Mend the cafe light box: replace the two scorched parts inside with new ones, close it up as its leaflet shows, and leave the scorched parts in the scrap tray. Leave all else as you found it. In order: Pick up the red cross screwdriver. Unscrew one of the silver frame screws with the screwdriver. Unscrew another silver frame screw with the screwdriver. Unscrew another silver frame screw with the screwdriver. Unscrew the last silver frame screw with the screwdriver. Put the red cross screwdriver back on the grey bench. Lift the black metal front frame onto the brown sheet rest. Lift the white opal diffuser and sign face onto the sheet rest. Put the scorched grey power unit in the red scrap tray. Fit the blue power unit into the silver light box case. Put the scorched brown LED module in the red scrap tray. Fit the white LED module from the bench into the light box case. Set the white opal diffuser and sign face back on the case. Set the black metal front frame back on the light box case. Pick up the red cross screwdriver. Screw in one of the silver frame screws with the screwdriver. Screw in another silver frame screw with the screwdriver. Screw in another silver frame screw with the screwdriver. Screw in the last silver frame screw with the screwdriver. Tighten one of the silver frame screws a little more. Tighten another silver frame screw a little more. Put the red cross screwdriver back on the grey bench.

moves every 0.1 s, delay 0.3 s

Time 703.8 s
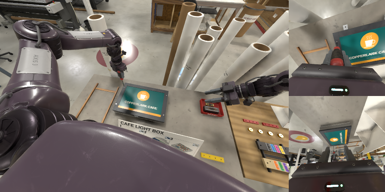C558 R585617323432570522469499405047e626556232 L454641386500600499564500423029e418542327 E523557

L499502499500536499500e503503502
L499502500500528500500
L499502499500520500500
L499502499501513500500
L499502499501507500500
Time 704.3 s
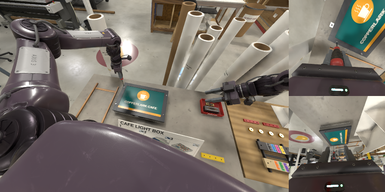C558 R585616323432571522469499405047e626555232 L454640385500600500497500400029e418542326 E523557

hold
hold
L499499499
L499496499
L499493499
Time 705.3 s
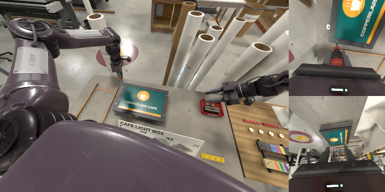C558 R585616322433571522469499405047e626555231 L454637385500600500487500401029e417540325 E523557

L500499499500468500500
L500499499500461500500
L500499498500456500500
L501499498501451500500
L500499498501449500500
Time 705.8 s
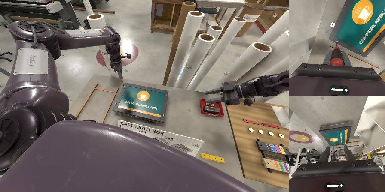C558 R585616322433571522469499405047e626555231 L454637385500600500530500405029e416543325 E523557

L500499499500449500500
L500499500500449500500e506501503
L500499499500449500500e506497503
L500498499500448500500
L500499498500448500500e505499502
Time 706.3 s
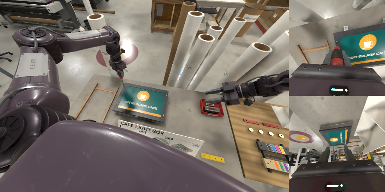C558 R585616322433571522469499405047e626555231 L454637385500600500595500468029e416546325 E523557

L500500498500449500500
L500498499500449500500e505500502
Re499496505 L499499499500449500500
L499499499500449500500
L499499499500448500500e505501502
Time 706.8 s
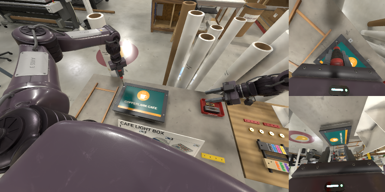C558 R585614322433571522469499405047e626555231 L454636386500600500579500561029e416544325 E523557

Re499501505 L499500499500448500500
L500498499500449500500
L499498498500449500500e503502502
L497500497500449500500
L499498498501449500500e503499501
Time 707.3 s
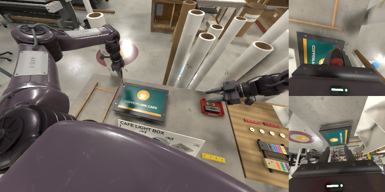C558 R585615322432570522469499405047e626555231 L454637386500600500494500600029e416545325 E523557

L499499497500448500500
L500498498500449500500e504500502
L499499498500453500500
L500499498500458500500e504501502
L499500498500465500500
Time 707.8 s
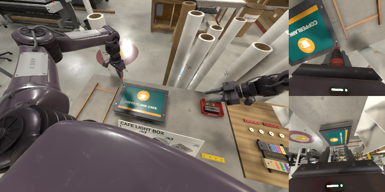C558 R585615322433571522469499405047e626555231 L453637385500600500409500542029e415545325 E523557

L500499498500473500500
L500499498500481500500
L500499498500487499500
hold
L499498498500498500500
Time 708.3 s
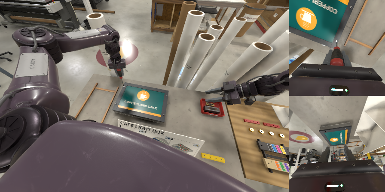C558 R585615322433571522469499405047e626555231 L453637385499600500401499483029e415546325 E523557

L500498499
hold
hold
L501500498
L501502498
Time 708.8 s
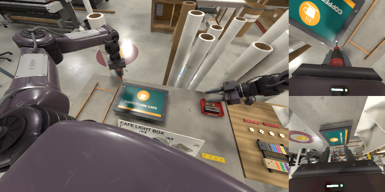C558 R585615322433571522469499405047e626555231 L453636385500600500403500477029e415546325 E523557

L501503498
L500504498
L500504499
L500504499
L500504499
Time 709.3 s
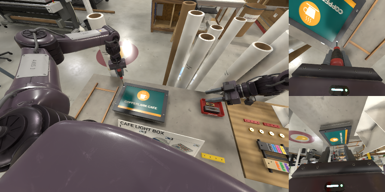C558 R585615322433571522469499405047e626555231 L454638385500600500403500477029e415547325 E523557

L500504499501501500500
L500505499501505500500
L500505499501510500500
L499505500500517499500
L499505500500524499500e504497502
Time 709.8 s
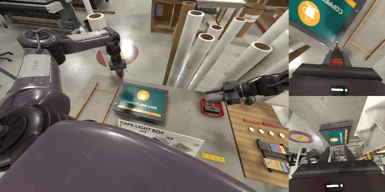C558 R585615323432570522469499405047e626555232 L454639386499600500402499480029e416547327 E523557

L499504500501532499500
L499504500501539500500
L499503500501545500500
L500503500501550500500e506493502
L500503500501552500500
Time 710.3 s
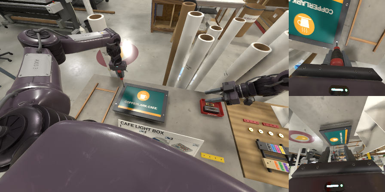C558 R585616323432570522469499405047e626555232 L454640386500600500403500523029e417546327 E523557

L499503500501552500500
L499503501501552500500
L499503501501552500500
L500503500501552500500
L500503500502552499500e501502501
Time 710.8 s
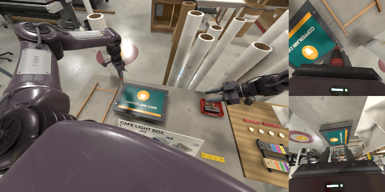C558 R585615323432570522469499405047e626555232 L454639386500600499470501595029e418542327 E523557

L500503500502552499500
L500503500502552499500e500504500
Re499499504 L500503500502552499500
L500503500501552499500e500504501
L500504500501552499500
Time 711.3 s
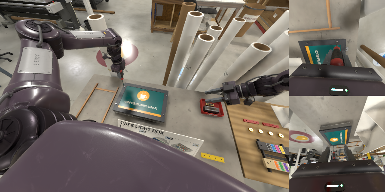C558 R585615323433571522469499405047e626555232 L454639386500600499563501578029e419541327 E523557

L500504500501552499500e499506500
L500504500501552499500
L500504499501552498500e499504500
L499504499501552498500
L499504499501552498500e499504500
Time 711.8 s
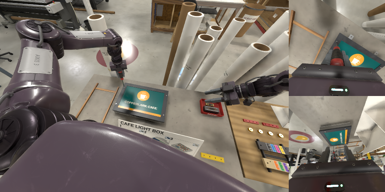C558 R585616323432570522469499405047e626556232 L454640386499600499600501491029e419542328 E523557

L499504499500552499500
L499504498500551499500e501504501
L499504498501548499500
L499504498501543499500e500503500
L498504499500536500500
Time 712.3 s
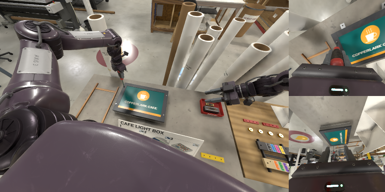C558 R585616323432570522469499405047e626556232 L454640386499600499549500413029e418542327 E523557

L498504499500529500500
L498504499500521500500
L498504499501514500500
L498504499501508500500
hold
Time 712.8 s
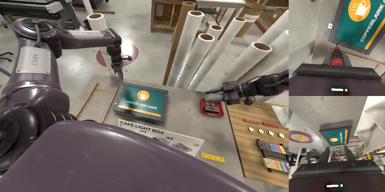C558 R585615323432570522469499405047e626555232 L454640386500600499491499400029e418540327 E523557

hold
L498501500
L498498500
L498494500
L499491499501500500500
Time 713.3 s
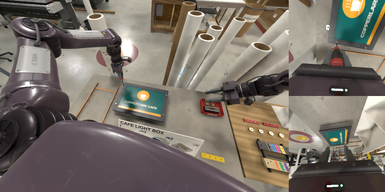C558 R585615323432570522469499405047e626555232 L454640385500600500485500401029e418540327 E523557

L499490499501496501500
L500490498501491501500
L501497496501483500500
L501500498500476500500
L500500500500468500500
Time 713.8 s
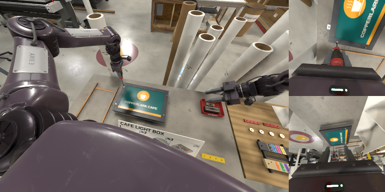C558 R585615322433571522469499405047e626555231 L454637385500600500494500400029e417539325 E523557

L500500500500461500500
L500500499500455500500
L500499498500451500500
L500499497500450500500
L500499498500449500500
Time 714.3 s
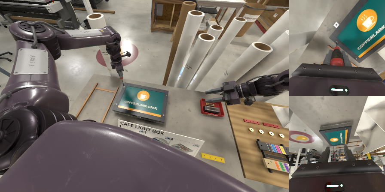C558 R585615322432571522469499405047e626555231 L454637385500600500554500416029e416543325 E523557

L500499499500449500500e505502503
L500499499500449500500
L500500499500448500500e505501502
Re499501504 L499500499500448500500e505499502
L500497500501449500500
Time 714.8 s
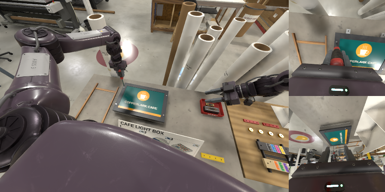C558 R585616322433571522469499405047e626556231 L454639385500600500600500496029e416547326 E523557

L500498499500449500500e506499503
L498500498500449500500
L499498500500449500500e505502502
Re499500505 L499500498500448500500e506500503
L499499498500449500500
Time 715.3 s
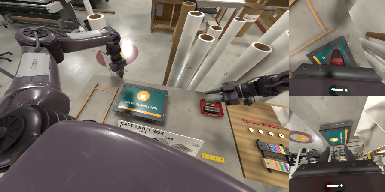C558 R585615322433571522469499405047e626555231 L454638386500600500550499586029e416546326 E523557

L499498498500449500500e505498502
Re499501505 L498500498500448500500
L500497499500449500500
L499499498500449500500e504502502
L498501497500448500500
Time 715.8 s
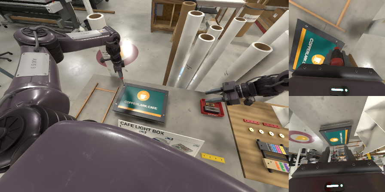C558 R585615322432571521469499405047e626555231 L454638386500600500465499594029e416545325 E523557

L500498498500449500500e503500501
Re499496505 L499499497500453500500
L499498498500458500500
L500499498500465499500
L500501498500473500500
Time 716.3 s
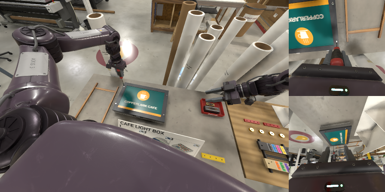C558 R585615322433571522469499405047e626555231 L453637385499600500403499526029e415545325 E523557

L500498499500481500500
L500498499500487500500
hold
L500499498
hold
